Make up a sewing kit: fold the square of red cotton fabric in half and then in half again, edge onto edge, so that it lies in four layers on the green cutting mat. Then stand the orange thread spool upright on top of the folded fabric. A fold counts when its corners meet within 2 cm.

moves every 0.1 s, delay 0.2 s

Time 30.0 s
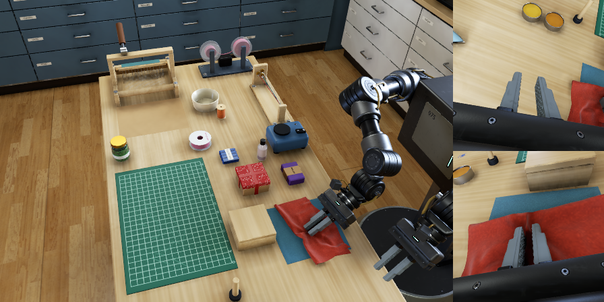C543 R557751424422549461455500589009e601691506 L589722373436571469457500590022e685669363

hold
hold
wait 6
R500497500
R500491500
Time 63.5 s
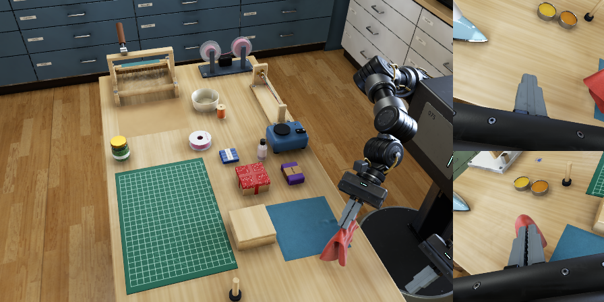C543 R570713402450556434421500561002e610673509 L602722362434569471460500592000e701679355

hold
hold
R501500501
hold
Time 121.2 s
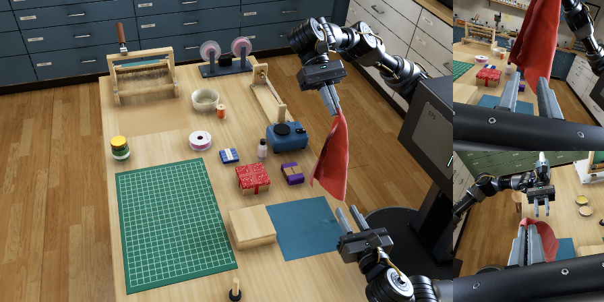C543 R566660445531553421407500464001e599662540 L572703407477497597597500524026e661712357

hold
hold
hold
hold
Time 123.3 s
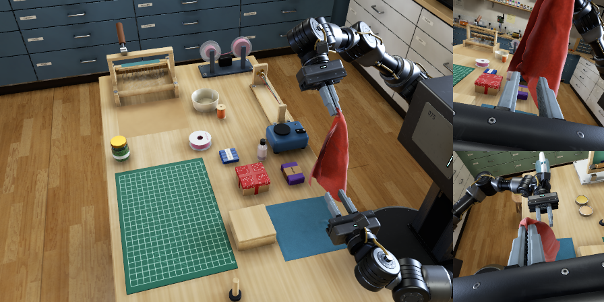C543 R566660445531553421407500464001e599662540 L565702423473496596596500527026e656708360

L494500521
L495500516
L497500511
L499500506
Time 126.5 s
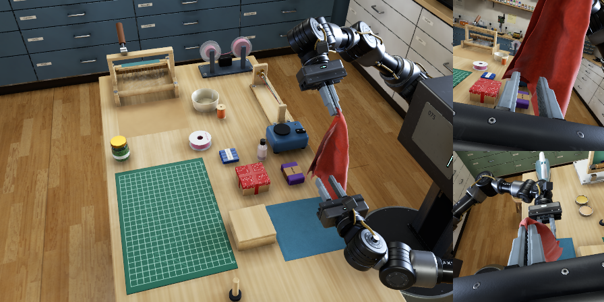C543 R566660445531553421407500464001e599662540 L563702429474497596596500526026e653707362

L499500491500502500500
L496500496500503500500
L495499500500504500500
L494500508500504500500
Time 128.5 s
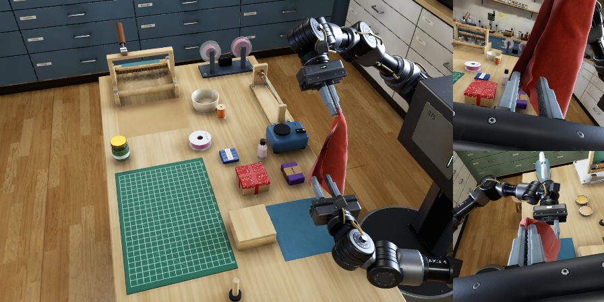C543 R566660445531553421407500464001e599662540 L560702432481497598598500519026e646710367

hold
hold
hold
hold
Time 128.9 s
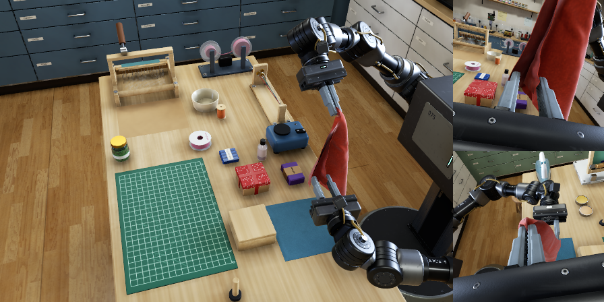C543 R566660445531553421407500464001e599662540 L560702432481497598598500519026e646710367

hold
hold
hold
hold
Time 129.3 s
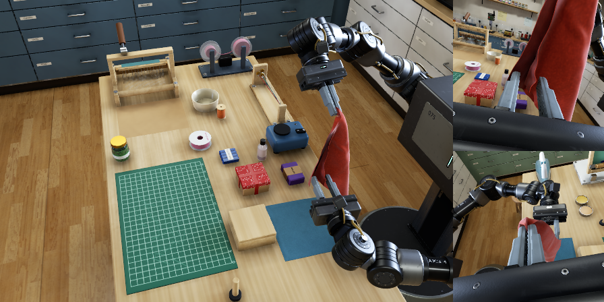C543 R566660445531553421407500464001e599662540 L560702432481497598598500519026e646710367

hold
hold
hold
hold
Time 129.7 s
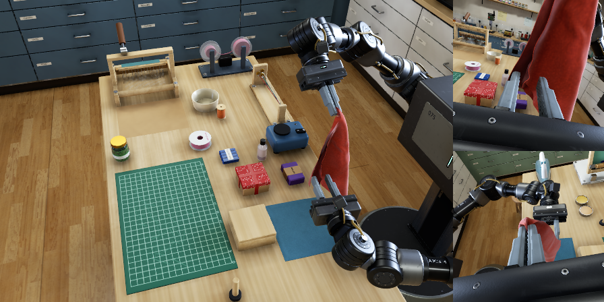C543 R566660445531553421407500464001e599662540 L560702432481497598598500519026e646710367

hold
hold
hold
hold
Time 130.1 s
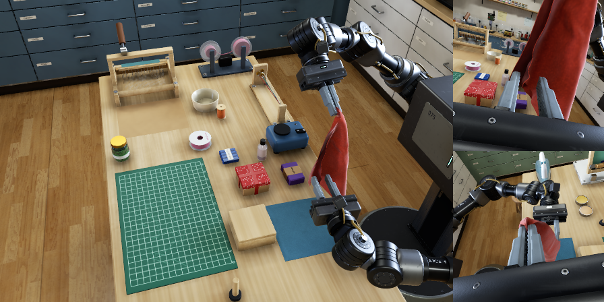C543 R566660445531553421407500464001e599662540 L560702432481497598598500519026e646710367

hold
hold
hold
hold
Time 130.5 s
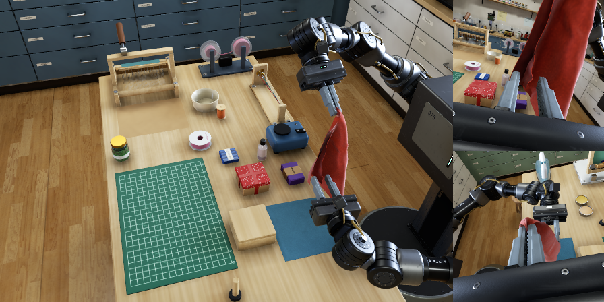C543 R566660445531553421407500464001e599662540 L560702432481497598598500519026e646710367

hold
hold
hold
hold
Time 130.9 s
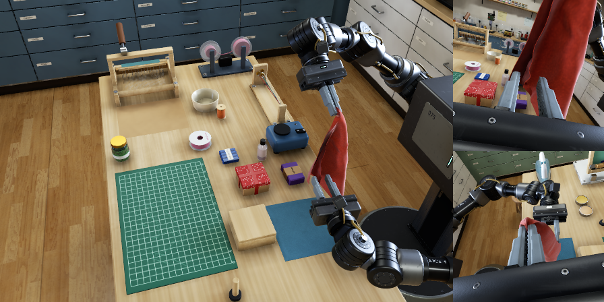C543 R566660445531553421407500464001e599662540 L560702432481497598598500519026e646710367

hold
hold
hold
hold
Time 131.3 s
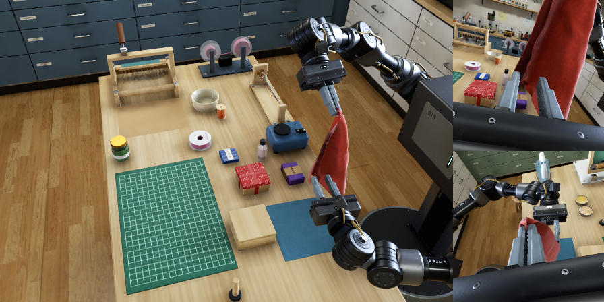C543 R566660445531553421407500464001e599662540 L560702432481497598598500519026e646710367

hold
hold
hold
hold
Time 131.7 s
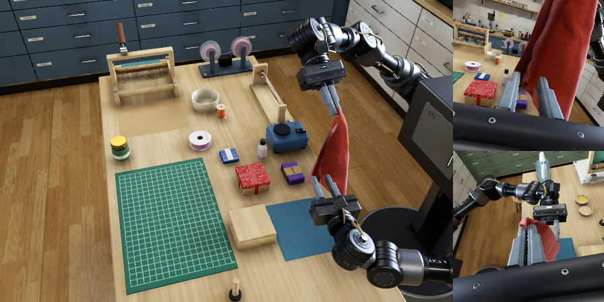C543 R566660445531553421407500464001e599662540 L560702432481497598598500519026e646710367

hold
hold
hold
hold
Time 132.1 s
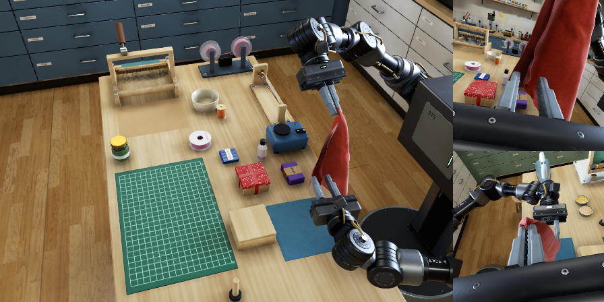C543 R566660445531553421407500464001e599662540 L560702432481497598598500519026e646710367

hold
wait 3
L500500500500501500497
hold
L500500500500500500497
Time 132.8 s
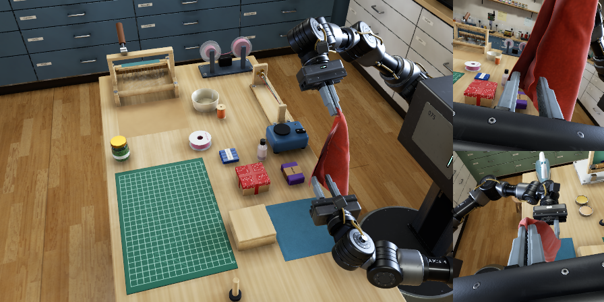C543 R566660445531553421407500464001e599662540 L560702432481497598598500519026e646710367

L500500500500500500497
hold
L500500500500500500497
hold
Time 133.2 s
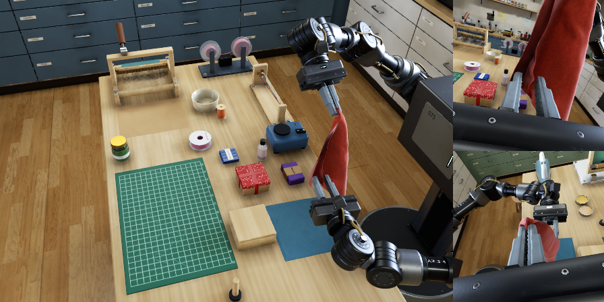C543 R566660445531553421407500464001e599662540 L560702431482496598598500518020e646710367

L500500500500500500497
hold
L500499501500500500497
hold
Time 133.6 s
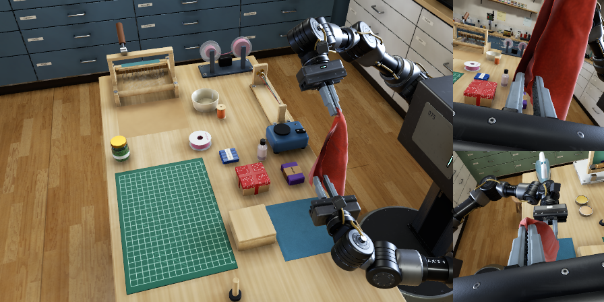C543 R566660445531553421407500464001e599662540 L560702431482496598598500518014e646710367

L501500500500500500497
L501500500
L500500500500500500497
hold
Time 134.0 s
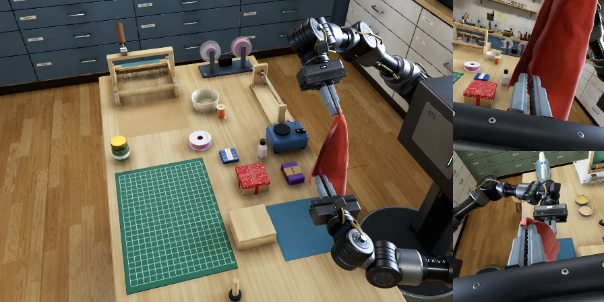C543 R566660445531553421407500464001e599662540 L560702431482496598598500518006e646710367

hold
hold
hold
hold
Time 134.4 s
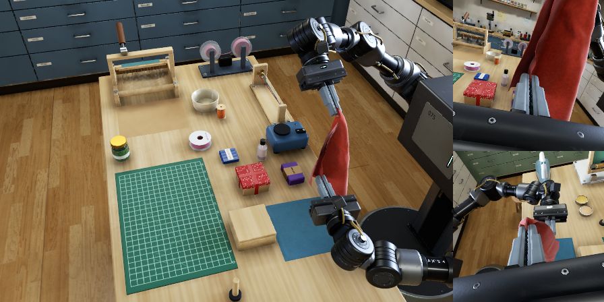C543 R566660445531553421407500464001e599662540 L560702432482496598598500518002e646710367

hold
hold
hold
hold
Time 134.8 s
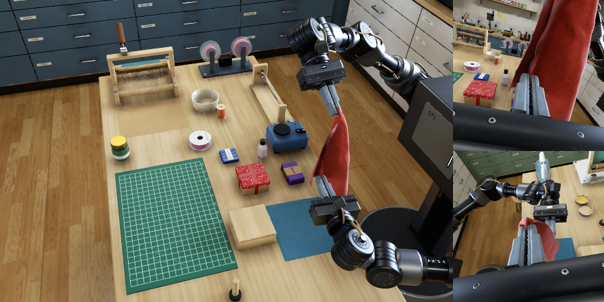C543 R566660445531553421407500464001e599662540 L560702432482496598598500518002e646710367

R499502498500502501500 L507495494497492500500
R497505495500506502500 L515489486494484500500
R497507492501510503500 L526481477491474501500
R495509489501513504500 L532478472488467500500e584450472
R493511488501514505500 L534480470486464498500
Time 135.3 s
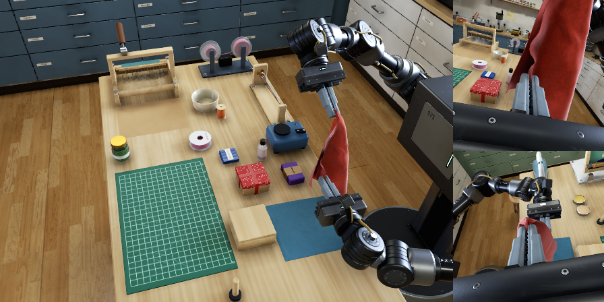C543 R564662443524554419404498471001e600659542 L565698427462503592592502538002e662699359

R493512488501513506500 L531483472485465496500
R492514488502512506500 L527485475486466495500
R492514487502511506500 L524486478486467494500e539479502
R493514487502510506500 L523487480487468493500e523476507
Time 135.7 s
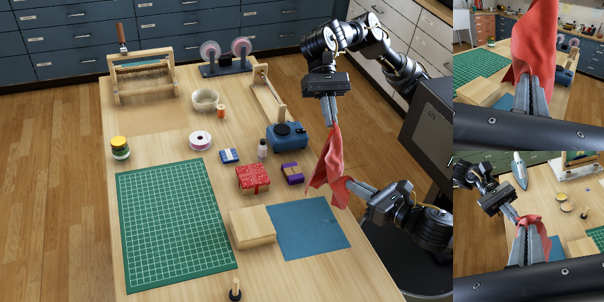C543 R562666438506556418401492487001e605654543 L577691416426519565567509574002e693685353

R494514487502509507500 L522487481487469492500e509469513
R495515488503508508500 L521490483487469490500e497459522
R495517488504508508500 L520492485488469488500e486450531
R496520488505507509500e510498486 L519495487489468483500
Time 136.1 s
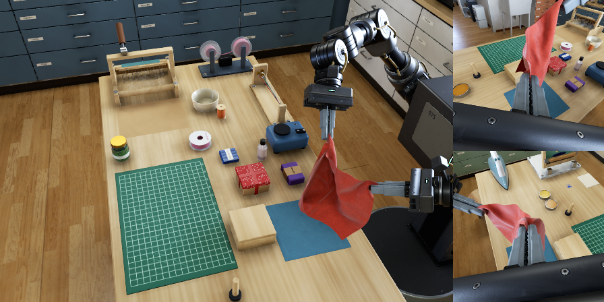C543 R560673433490559420402483500001e610651540 L587687408409536522530520593002e699674358

R497523489506505510500e508500486 L519499488491468479500e481430560
R498524492507503509500e506501486 L518501491493471478500e484438563
R498520494506502508500e505502487 L516502494496476480500e488452558
R500513496504501505500e503502492 L510502497499485487500e492471539
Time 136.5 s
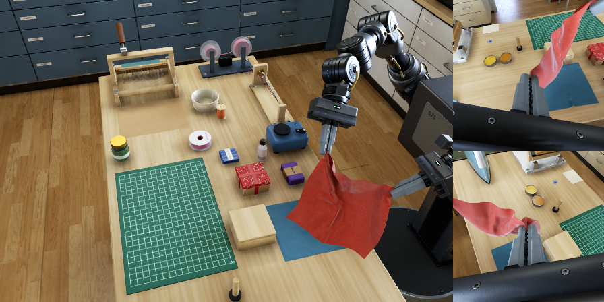C543 R558682428475562426405470506001e613650534 L596685401421556476494531595002e693649378

L503501499e496488518
R500500499501500500500
L499500501500500499500
hold
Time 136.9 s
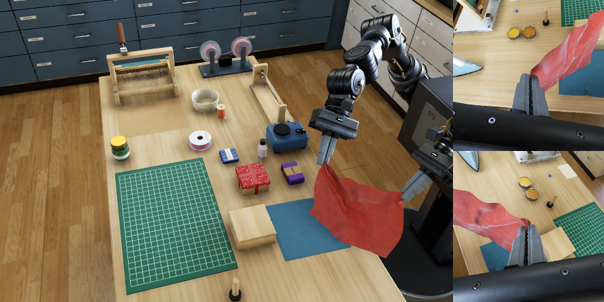C543 R558686427471564429407464506001e614651532 L600686400436567462482535592002e691642388

hold
L500500501
R501500500
hold
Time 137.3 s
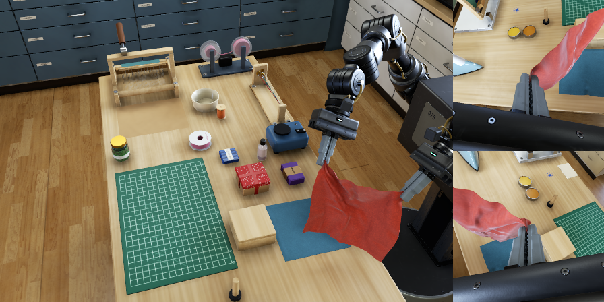C543 R558686427471564429407464505001e614651531 L599686400436567462482535592002e691642388

hold
hold
hold
hold
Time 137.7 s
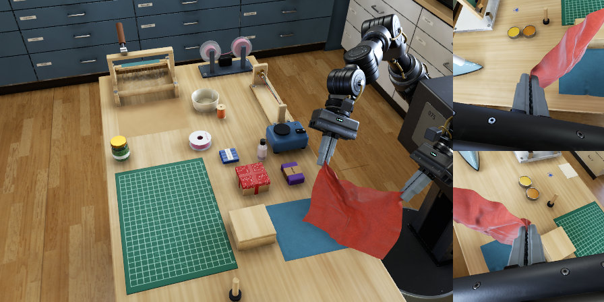C543 R558686426471565429407464505001e614651531 L600686400436567462482535592002e691642388

hold
hold
hold
hold
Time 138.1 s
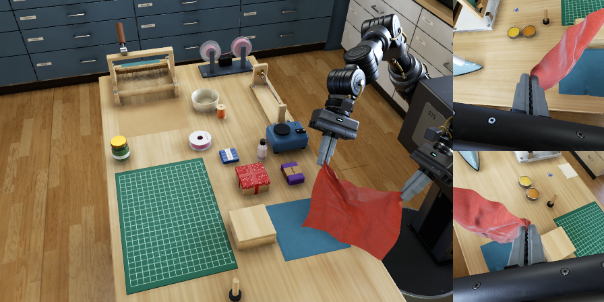C543 R558686426471565429407464505001e614651531 L600686400436567462482535592002e691642388

hold
hold
hold
hold
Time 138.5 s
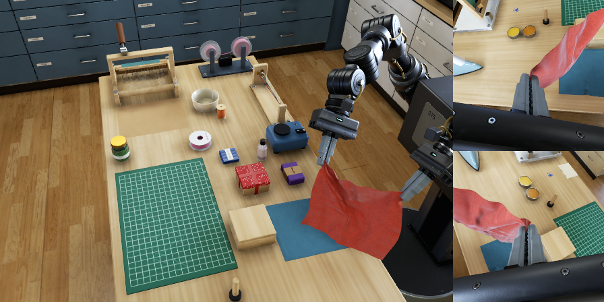C543 R558686426471565429407464505001e614651531 L599686400436567462482535592002e691642388

hold
hold
hold
hold
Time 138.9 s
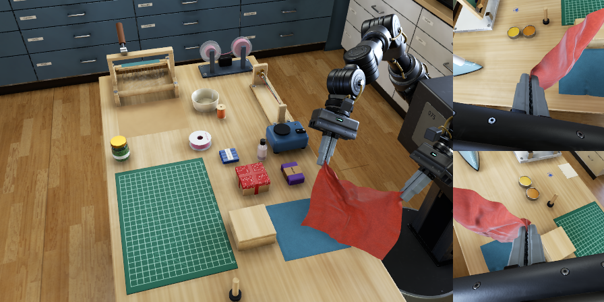C543 R558686426471565429407464505001e614651531 L599686400436567462482535592002e691642388

hold
hold
R502507506 L504507505500501500500
R505514511501500499500 L508515509501502499500
R507521515502500499500 L511522512501503498500
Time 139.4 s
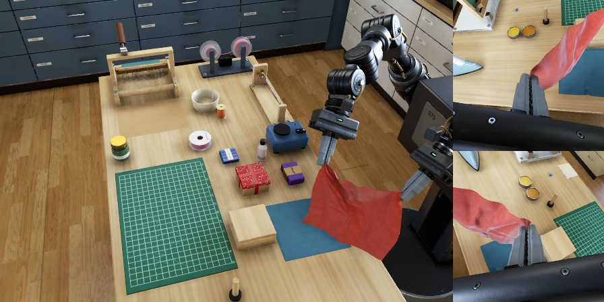C543 R558686427471565429407464505001e614650532 L600686400436567463483535592002e691642388

R506525515502500499500 L511525512501503497500
R502524507 L506523504
R495519496499500500500 L498519494
R490517485497500502500 L490517484501498500500
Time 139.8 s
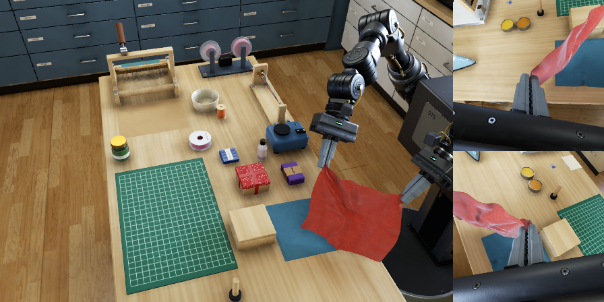C543 R560695432472566431406465505001e612650538 L604695405436569466487534593002e690644385

R487517478496500503500 L486517479500497500500
R485520477494500503500e482525486 L485520477499496501500
R485523478493500502500e480528488 L485524477499496502500
R485527478493501503500e481528487 L485527478499496502500e486513490
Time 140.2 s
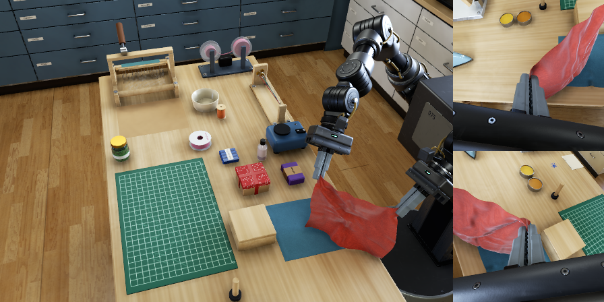C543 R556703426470563428407463506001e607657532 L600703398437569464485534593002e685648381

R485528477493500503500 L485528478499496502500
R485531476492500503500e480536486 L485531476498496503500
R483533476492500504500e481541485 L484533475498496503500
R485530479493500503500 L486529479499497502500
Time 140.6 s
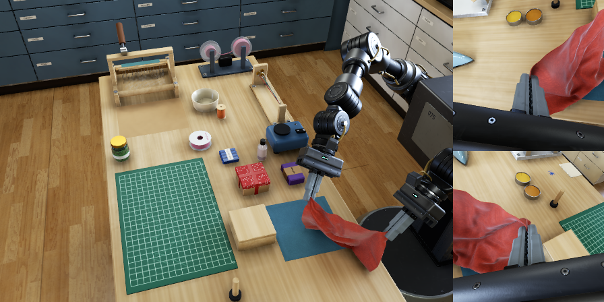C543 R550714416468554422409461510001e599670526 L594714388438567460478535591002e678655377

R490522484495500502500 L490522484499498502500
R496510491 L496511492
R499503498499501501500
R500499501
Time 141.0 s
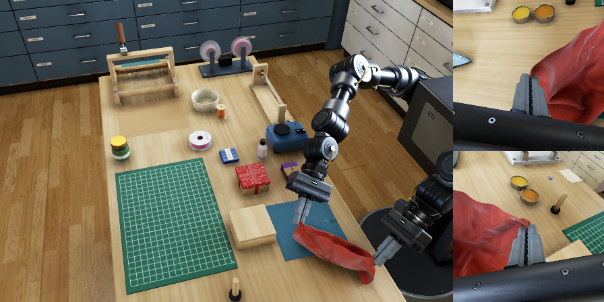C543 R545725408467546418410459513001e595682521 L588725380438565456474536590002e674661373

L500499500
hold
hold
hold
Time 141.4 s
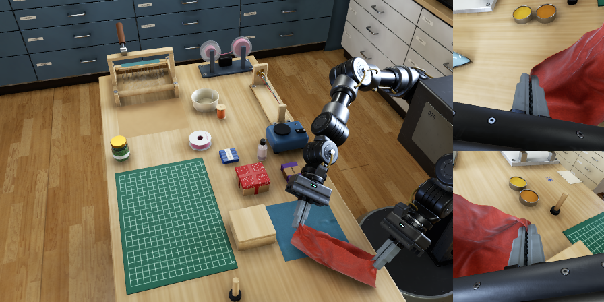C543 R544725408466546418410458514001e595682521 L588725380437564456474536590002e674661372

hold
hold
hold
R497500495497500501500 L496500494499498500500
R493501489495500502500 L491500487499497501500
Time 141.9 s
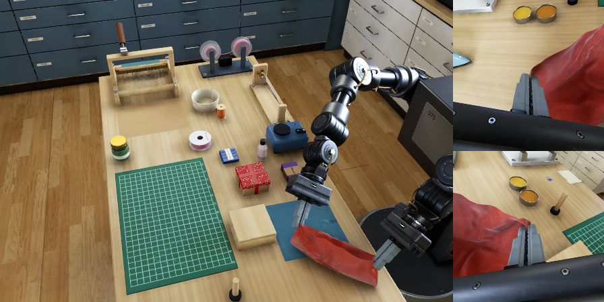C543 R545725408466546418410458514001e595682521 L588725380437564456474536590002e674661372

R488502482493500503500 L486501479499497501500
R485502478492500504500e496533484 L484501474499496501500
R487501480492500504500e497532486 L486501476499496502500
R489501486493500503500e499526488 L489500483499497502500
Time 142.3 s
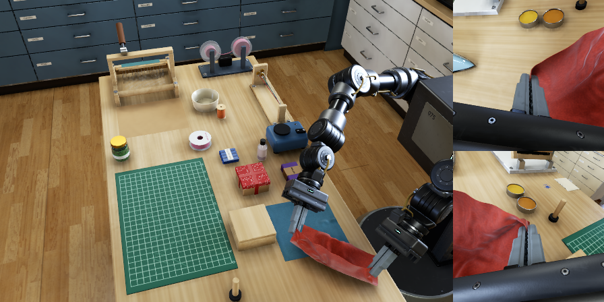C543 R540726401465537414412456517001e594691517 L583726372439563452469537588002e672664371

R494499493 L494500491
hold
hold
hold
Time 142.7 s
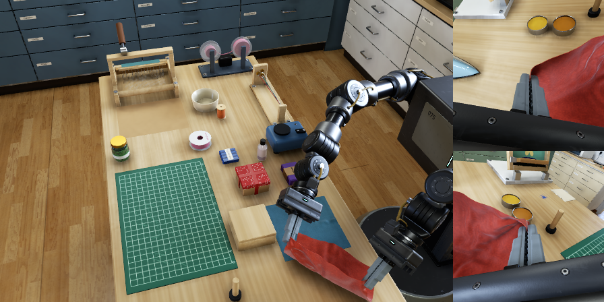C543 R537726397464531412413455520001e594698513 L580726367439562450466537587002e671666370

hold
hold
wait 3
R500501501501500500500 L501502501
R503511504505500498500 L505511505501499498500
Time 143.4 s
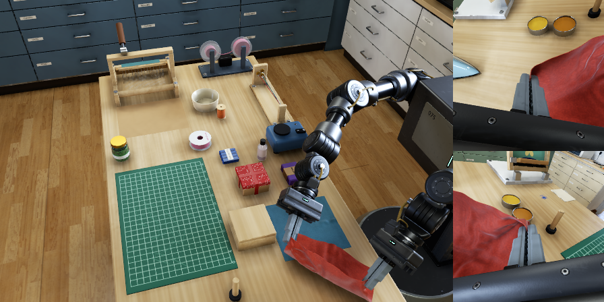C543 R538726397464531412413455520001e594698513 L580726367439562450466537587002e671666370

R506522508509500496500 L509522510503498496500e492499504
R509526512512501494500 L512526515504498494500
R511524517513502494500 L514524519505498494500
R513522520512502495500 L516522523505497495500
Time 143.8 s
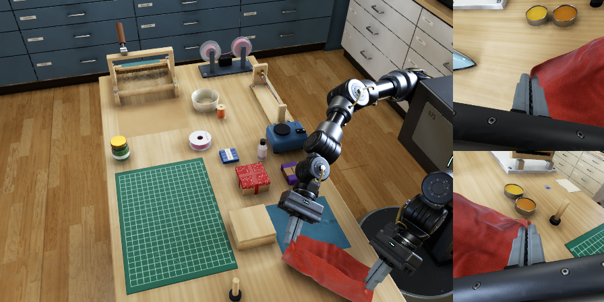C543 R540733400465542416411458516001e594696513 L583733371443566451466535587002e668666371

R514521522512502495500 L517520524505497495500
R514519522512502495500 L515519524504498495500
R513518522512502495500 L514518522504498495500
R513516519511502495500 L514517520504497495500
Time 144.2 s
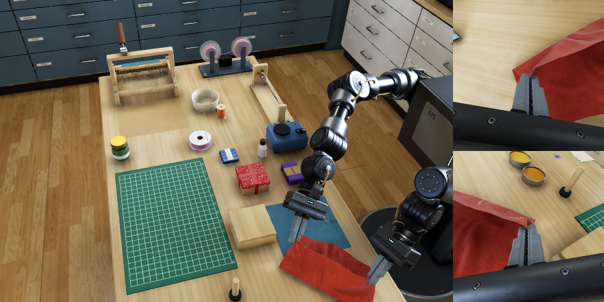C543 R545742409466558426408462512001e594689517 L590742380450573454465532588002e664665374

R511514517510502495500 L512515517504497496500
R510512514509502495500 L510514515503497496500
R507511510507502496500 L507511511503498497500
R504507505504501498500 L504507506502499498500
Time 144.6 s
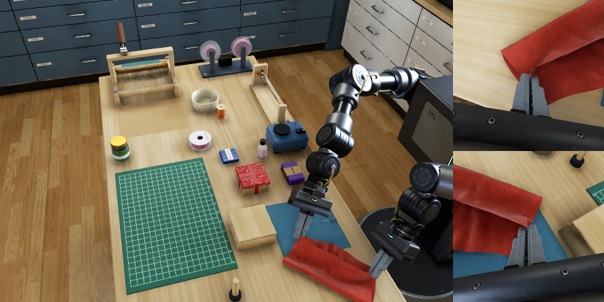C543 R550749416469571437406467509001e595686518 L595749388457579456464529588002e659665378

hold
hold
hold
hold
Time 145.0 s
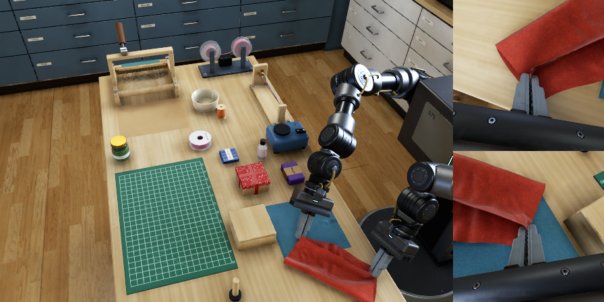C543 R550750417469573439406468509001e596685517 L596750389458580457463528589002e657665379

R499487499497499501500 L498486499499502502500e508492502
R497473498494498503500 L496472498497505504500e517486501
R496457498491498504500 L495456497495508505500
R496448499490498505500 L495447497494510506500
R498447500493498503500 L498447499496509505500
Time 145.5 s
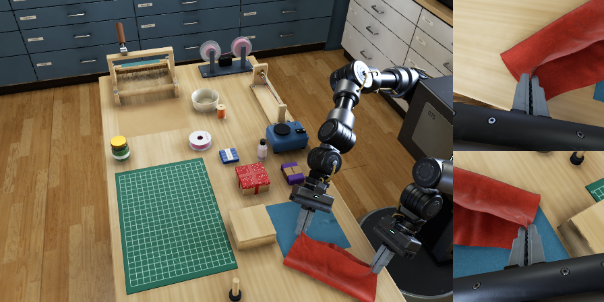C543 R549737416468565432407465510001e595682521 L594737388450575457469531590002e664661378

R501450502497498502500 L501451502498507503500
R504451506498498501500 L504451506499506502500e529483503
R506450510499498500500 L506450510499506502500
R508452513 L508452513499506501500
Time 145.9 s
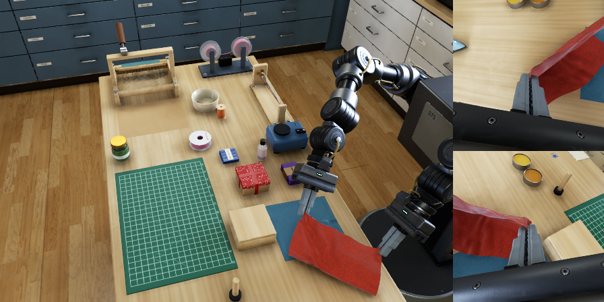C543 R550719417468561428408462509001e598672526 L594719389443572460477533592002e677655377

R509458512500499500500 L508459513499505501500
R506471509500499500500 L506471509499503501500
R503483505499499501500 L503482505
R497498497497499501500 L497497497499500501500
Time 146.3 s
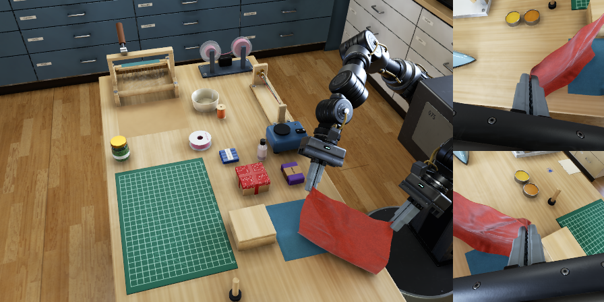C543 R553701422469561427408463508001e601663531 L598701394439570463483534593002e685649380

R492509489496500502500 L491510489499499502500
R486520480494500502500 L486521480499498502500e492511490
R484527475493500503500 L484526474500497501500
R483528474492500503500 L484527475499497501500
